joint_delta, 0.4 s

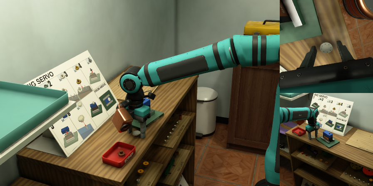R joints 7 -5 115 0 70 -70, 586 -62 15, 0 0 -100, -89 45 0, 56. Camera 333 997 688, 19 -89 -42, -98 -19 -4

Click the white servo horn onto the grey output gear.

R500500500500500500454
